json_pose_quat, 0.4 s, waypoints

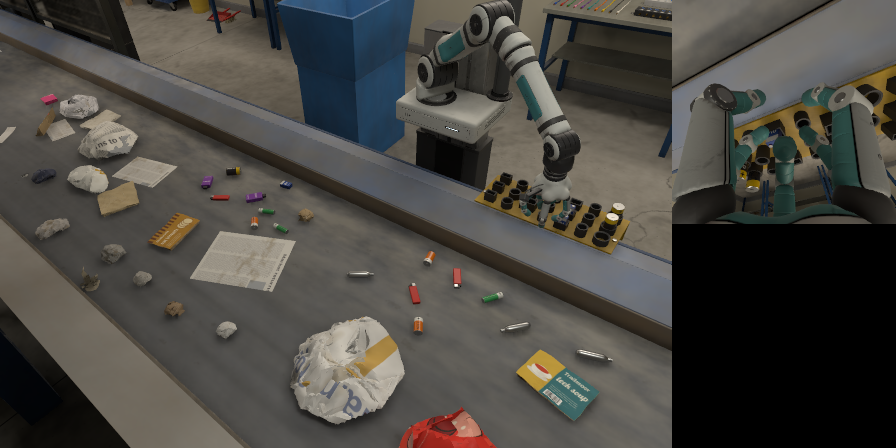R 314 539 215, -12 -2 -99, -97 -22 12, 48, tips 0 -47 147, 44 -15 147, 17 23 147, 13 -17 93, -27 -9 147. Base. Camera 1488 843 1189, -53 -53 -66, -65 76 -8
{"arm": {"position": [0.314, 0.539, 0.215], "rotation": [0.045, 0.779, -0.623, -0.042], "gripper": 0.048, "thumb": [0.000, -0.047, 0.147], "index": [0.044, -0.015, 0.147], "middle": [0.017, 0.023, 0.147], "ring": [0.013, -0.017, 0.093], "little": [-0.027, -0.009, 0.147]}, "base": [0.000, 0.000, 0.000]}

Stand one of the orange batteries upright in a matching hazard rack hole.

{"arm": {"position": [0.377, 0.478, 0.184], "rotation": [0.026, 0.544, -0.839, 0.019], "ring": [0.013, -0.017, 0.094]}}
